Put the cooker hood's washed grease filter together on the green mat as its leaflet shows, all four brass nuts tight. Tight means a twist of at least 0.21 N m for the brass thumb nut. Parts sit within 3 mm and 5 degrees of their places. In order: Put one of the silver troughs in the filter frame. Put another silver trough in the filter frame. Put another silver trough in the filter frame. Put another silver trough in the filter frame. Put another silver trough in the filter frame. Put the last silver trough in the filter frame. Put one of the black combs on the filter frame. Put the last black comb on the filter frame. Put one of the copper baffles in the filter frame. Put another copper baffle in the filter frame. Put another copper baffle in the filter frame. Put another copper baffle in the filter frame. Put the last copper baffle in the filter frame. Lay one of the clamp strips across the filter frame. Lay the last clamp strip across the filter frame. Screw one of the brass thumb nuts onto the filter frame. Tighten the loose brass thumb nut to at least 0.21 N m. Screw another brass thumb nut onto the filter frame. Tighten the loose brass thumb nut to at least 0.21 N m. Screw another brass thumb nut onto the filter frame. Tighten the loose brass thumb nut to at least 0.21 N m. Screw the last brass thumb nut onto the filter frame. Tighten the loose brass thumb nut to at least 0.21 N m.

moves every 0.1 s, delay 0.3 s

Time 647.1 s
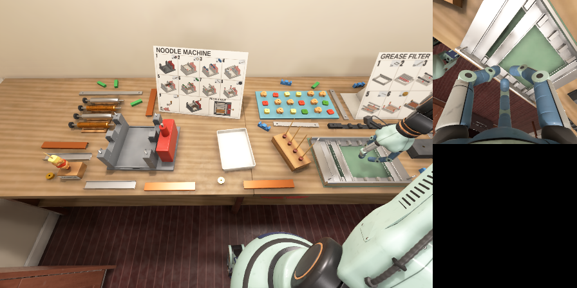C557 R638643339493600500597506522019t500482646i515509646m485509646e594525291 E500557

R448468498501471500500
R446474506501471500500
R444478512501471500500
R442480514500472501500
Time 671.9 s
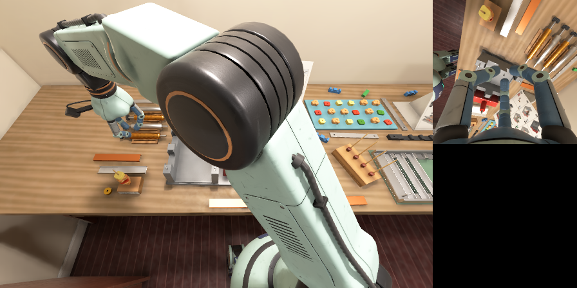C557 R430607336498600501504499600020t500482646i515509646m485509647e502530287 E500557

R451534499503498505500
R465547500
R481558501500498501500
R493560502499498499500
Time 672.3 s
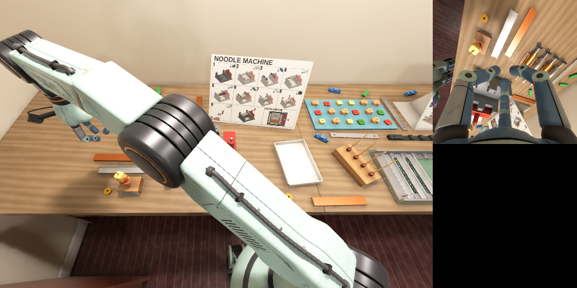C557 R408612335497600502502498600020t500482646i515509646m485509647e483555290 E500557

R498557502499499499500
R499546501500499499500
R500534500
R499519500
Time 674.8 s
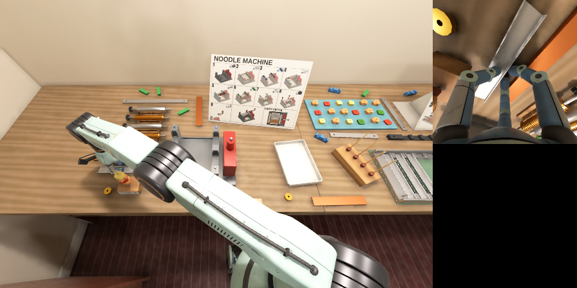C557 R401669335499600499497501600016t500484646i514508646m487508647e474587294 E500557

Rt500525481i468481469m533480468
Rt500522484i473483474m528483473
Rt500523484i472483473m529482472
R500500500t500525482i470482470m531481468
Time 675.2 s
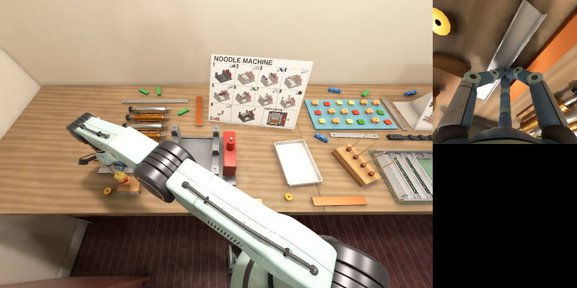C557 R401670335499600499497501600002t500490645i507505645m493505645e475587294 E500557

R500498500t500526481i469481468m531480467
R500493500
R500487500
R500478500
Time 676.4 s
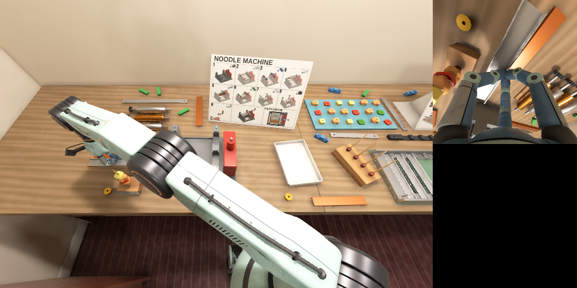C557 R401653335499600500497500600000t500492643i506504643m496504643e476577293 E500557

R501471500500502500500
R503456500500506500500
R506448500500511499500
R507442500500513499500
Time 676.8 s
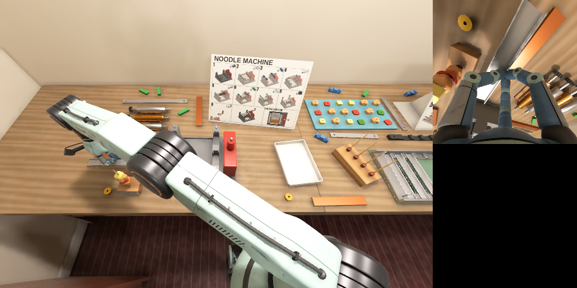C557 R401651335500600500497500600000t500492643i506504643m496504643e476576293 E500557

R508443500500513500500
R508444500500513501500
R509442500501513501500
R511443500501513502500
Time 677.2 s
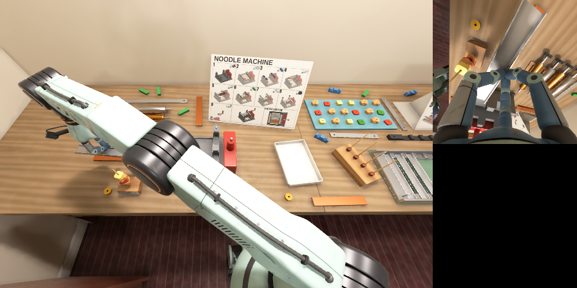C557 R403632335500600500508500600000t500492643i505504643m496504643e478568292 E500557

R513443500501513503500
R520448500500513501500
R527456501499512499500
R528482502499510498500
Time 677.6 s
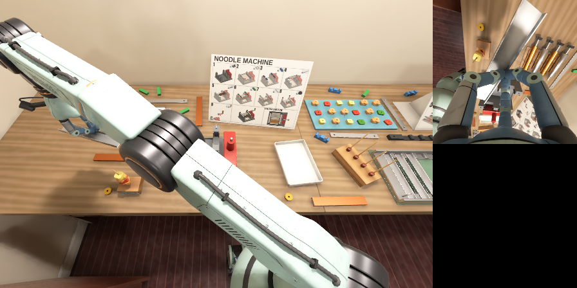C557 R406607335498600501527499596000t500492643i505504643m496504643e481559291 E500557

R526507501499508497500
R526519501498508497500
R527527501498509498500
R529537501499511499500
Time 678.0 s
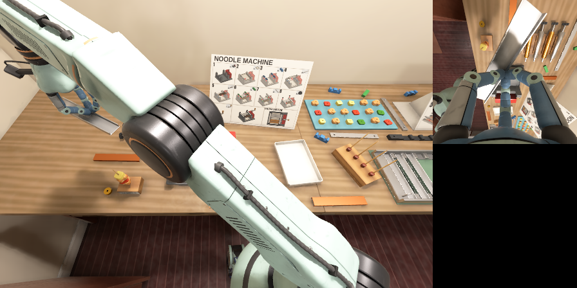C557 R417587336497600502546500589000t500492643i505504643m496504643e489546290 E500557

R530543501500511500500
R529545501501511500500
R524538501500510500500
R517530500500508500500
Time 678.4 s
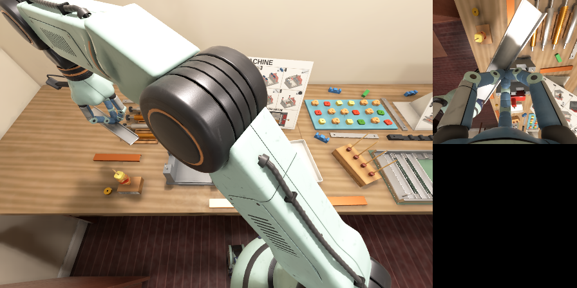C557 R428599337500600500558500581000t500492643i505504643m496504643e500533288 E500557

R510518500500505500500
R505508500
hold
hold
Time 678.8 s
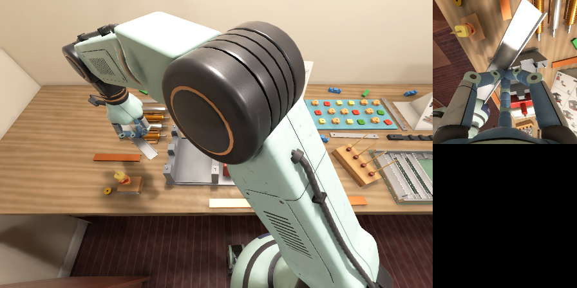C557 R439616337500600500569500572000t500492643i505504643m496504643e506529288 E500557

hold
R500500500
B500498500
B499493500
B497487500
B496482500
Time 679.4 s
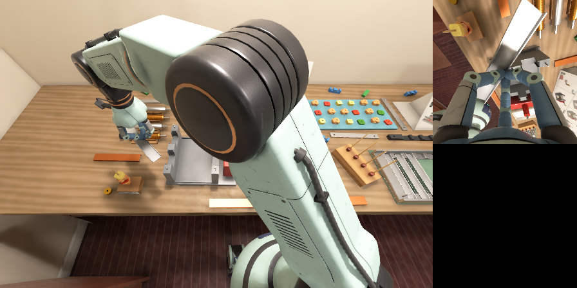C557 R440618338500600500571500571000t500492643i505504643m496504643e506528288 E500557

B496478500
B495473501
B495470501
B494468500
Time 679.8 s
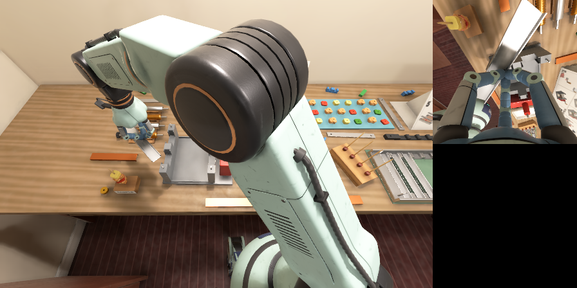C557 R440618338500600500571500571000t500492643i505504643m496504643e506528288 E500557

B494466500
B493463501
B493463501
B493463500
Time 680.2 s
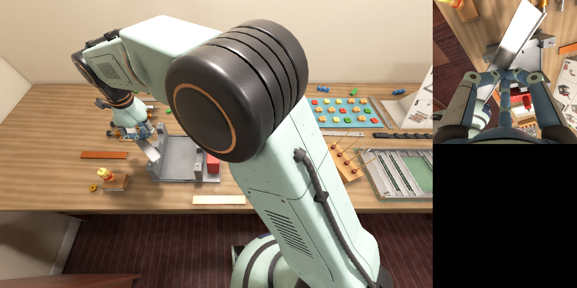C557 R440618338500600500571500571000t500492643i505504643m496504643e508528288 E500557

B494465500
B494466501
B494469501
B495472500
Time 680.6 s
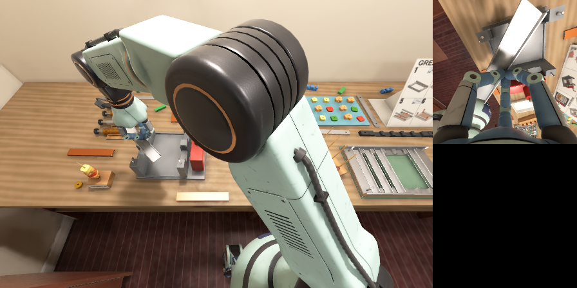C557 R440618338500600500571500571000t500492643i505504643m496504643e508528288 E500557

B496476500
B496480500
B497485500
B498490500
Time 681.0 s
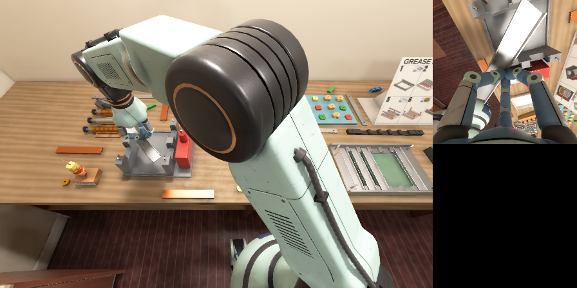C557 R440618338500600500571500571000t500492643i505504643m496504643e506528288 E500557

hold
B500499500
B500498500
B500495500
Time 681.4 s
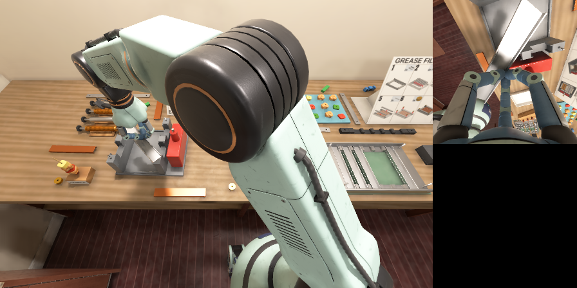C557 R440618338500600500571500571000t500492643i505504643m496504643e505528288 E500557

B500492500
B499490500
B499488500
B499486500
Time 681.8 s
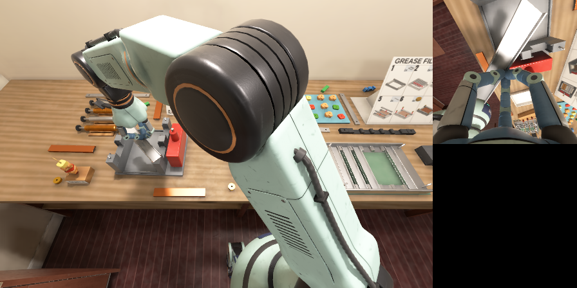C557 R440618338500600500571500571000t500492643i505504643m496504643e507528288 E500557

B499484500
B499482500
B499480500
B499478500
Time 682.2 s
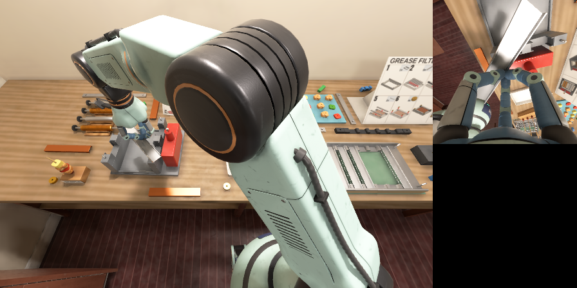C557 R440618338500600500571500571000t500492643i505504643m496504643e507528288 E500557

B499477500
B499475500
B499473500
B499471500
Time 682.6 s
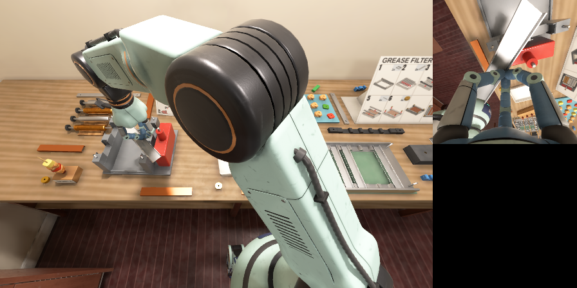C557 R440618338500600500571500571000t500492643i505504643m496504643e506528288 E500557

B499470500
B498468500
B498467500
B498466500
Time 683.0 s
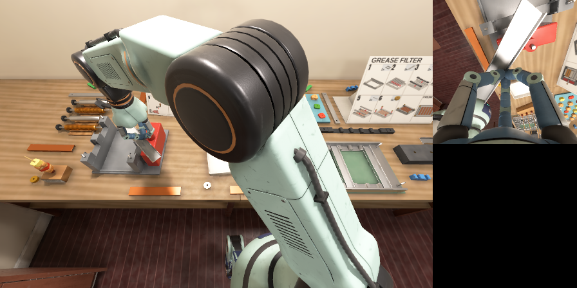C557 R440618338500600500571500571000t500492643i505504643m496504643e506528288 E500557

B498464500
B498464500
B498463500
B498462500
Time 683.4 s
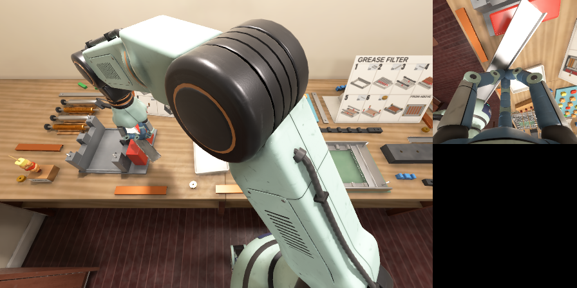C557 R440618338500600500571500571000t500492643i505504643m496504643e508528288 E500557

B498461500
B499461500
B499460500
B498459500
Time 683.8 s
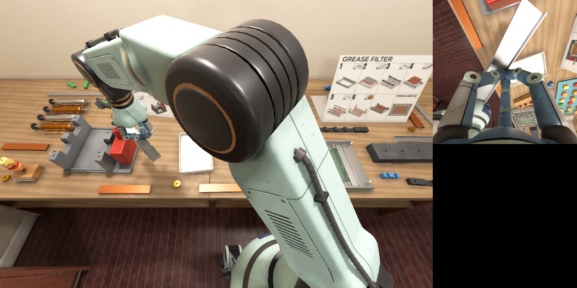C557 R440618338500600500571500571000t500492643i505504643m496504643e506528288 E500557

B497460500
B498460500
B498460500
B498460500
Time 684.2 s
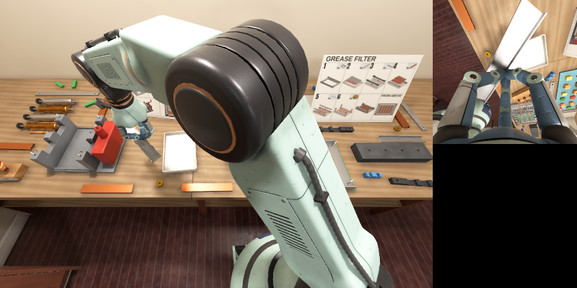C557 R440618337500600500571500571000t500492643i505504643m496504643e506528288 E500557

B498460500
B498460500
B498460500
B498461500
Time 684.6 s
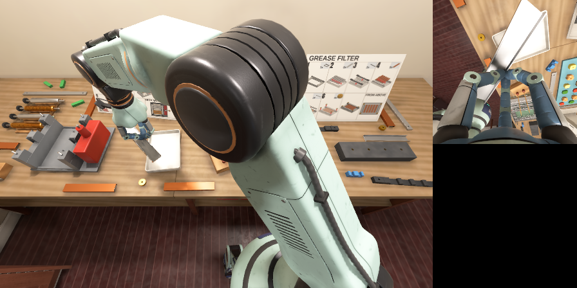C557 R440618337500600500571500571000t500492643i505504643m496504643e508528288 E500557

B498463500
B498463500
B498464500
B499465500
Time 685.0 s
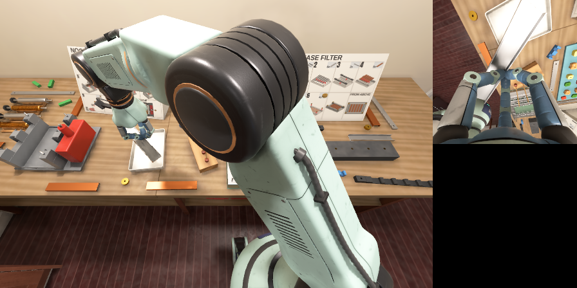C557 R440618338500600500571500571000t500492643i505504643m496504643e506528288 E500557

B499466500
B498468500
B498469500
B498470500
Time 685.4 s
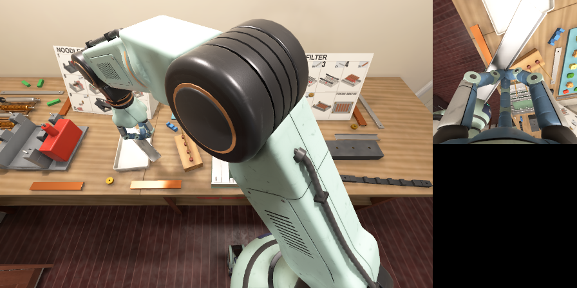C557 R440618338500600500571500571000t500492643i505504643m496504643e506528288 E500557

B499472500
B499474500
B499475500
B499477500
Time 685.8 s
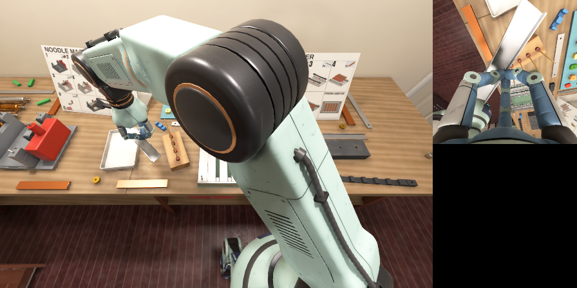C557 R440618338500600500571500571000t500492643i505504643m496504643e508528288 E500557

B499479500
B499482500
B499484500
B499485500
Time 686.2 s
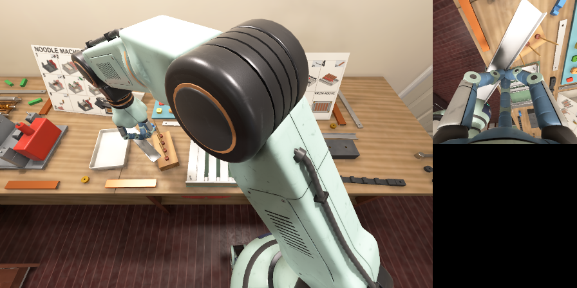C557 R440618338500600500571500571000t500492643i505504643m496504643e507528288 E500557

B499487500
B500490500
B500492500
B500494500
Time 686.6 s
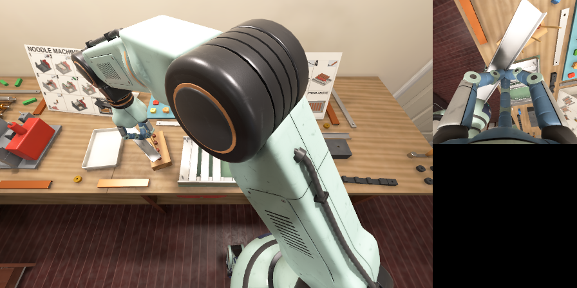C557 R440618338500600500571500571000t500492643i505504643m496504643e506528288 E500557

B499496500
hold
hold
hold
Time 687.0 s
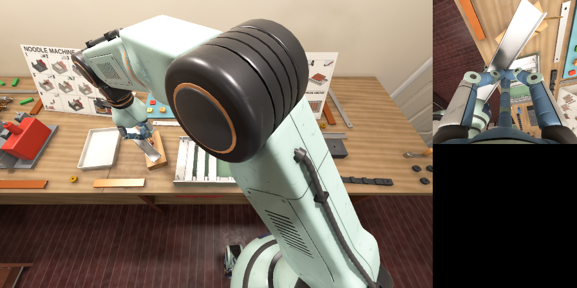C557 R440618338500600500571500571000t500492643i505504643m496504643e506528288 E500557

hold
hold
hold
hold
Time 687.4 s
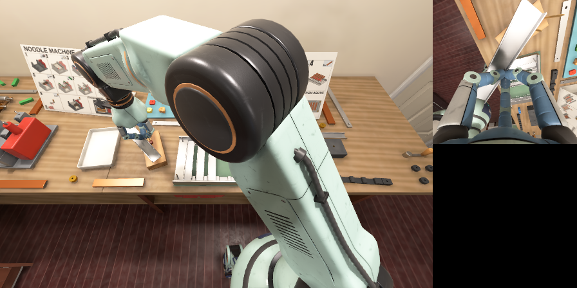C557 R440618338500600500571500571000t500492643i505504643m496504643e506528288 E500557

R513502501500504500500
R529504503500508500500
R544506504500511500500
R552508505500514499500
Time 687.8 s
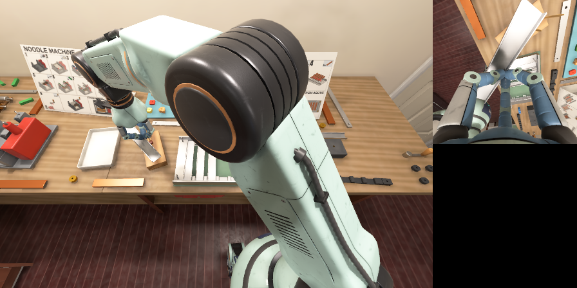C557 R440618338500600500571500571000t500492643i505504643m496504643e506528288 E500557

R557512505500515499500
R556515505500515499500
R554518505500516499500
R554522505500516499500
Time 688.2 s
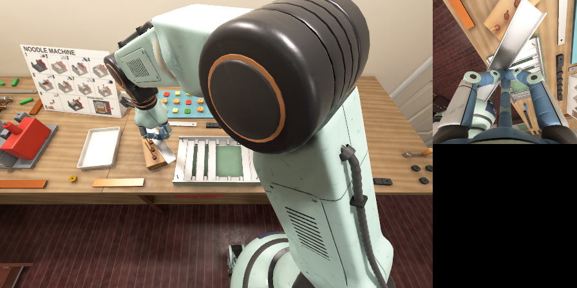C557 R457621340501600500581500558000t500492643i505504643m496504643e516522287 E500557

R552526505500515498500
R550530505500515498500
R547534504501516499500
R542536503501515499500
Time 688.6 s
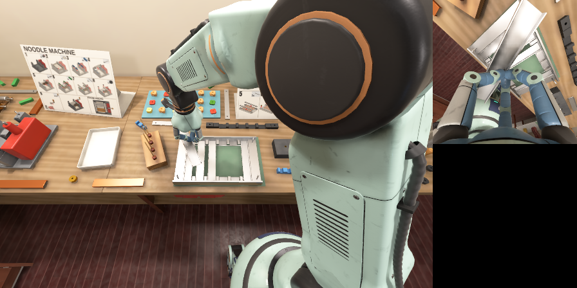C557 R481629342501600499593499538000t500492643i505504643m496504643e526517287 E500557

R537539503501514499500
R528538503501513499500
R515533502500509499500
R505527500500505499500
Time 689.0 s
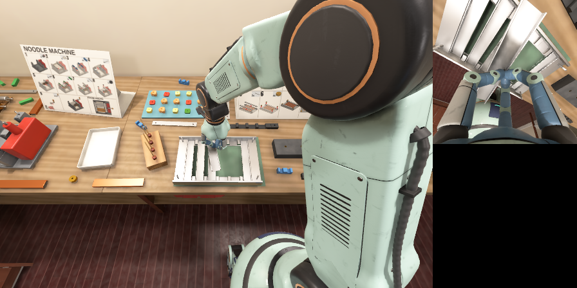C557 R499641345502600499598498518000t500492643i505504643m496504643e532519293 E500557

R501515500
R500505500
hold
hold
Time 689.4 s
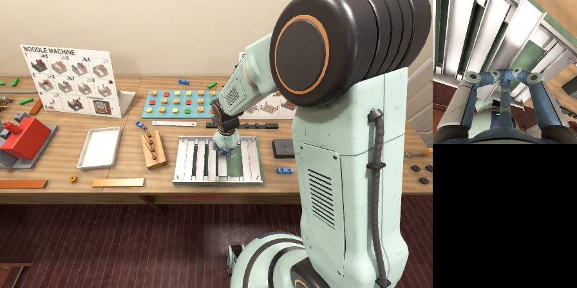C557 R509658346503600499600497501000t500492643i505504643m496504643e531525301 E500557

R501500497500501500500
R503502495
R504502496
R503503497
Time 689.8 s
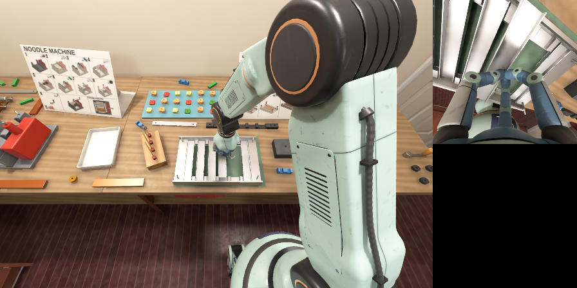C557 R510659346503600499600497501000t500492643i505504643m496504643e531526302 E500557

R501507498
R500512499
R500514500
R500513500m531480467
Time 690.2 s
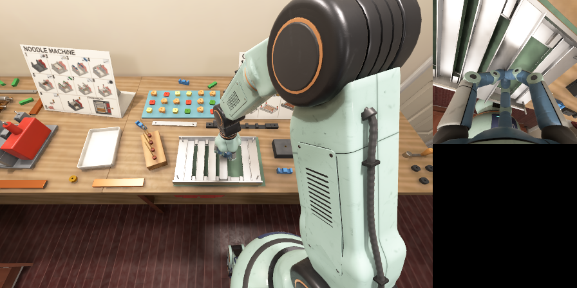C557 R511660344503600499600497500000t500492643i505504643m496504643e531525302 E500557

R500509500
R500506500
R500505500
R500504500
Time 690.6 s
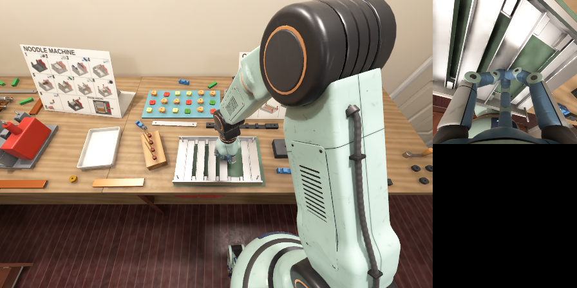C557 R511666344503600499600497500000t500492643i505504643m496504643e530529305 E500557

hold
hold
hold
Rt500514492i482489487m518489486
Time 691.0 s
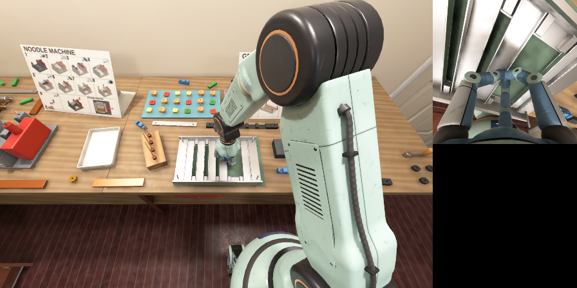C557 R511668344503600499600497500000t500492643i505504643m496504643e529530306 E500557

Rt500501500i499500500m501500500
Rt500498500i502501500m498501500
Rt500497500m498501500
Ri501500499m499500499
hold
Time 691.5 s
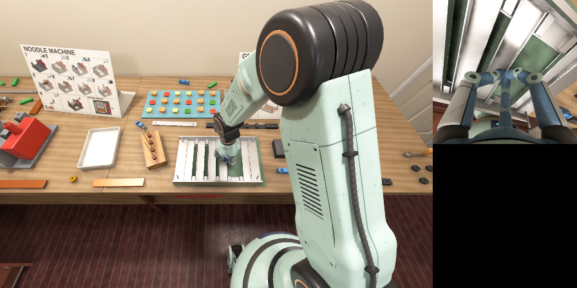C557 R511668344503600499600497500001t500491644i507505644m495505644e529530306 E500557

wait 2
Rt500499500
hold
R500499500
R500498500
R500495500t500501500
R500491500t500500501i502501501m496501501
R500483500t500497502i504502502m494502502
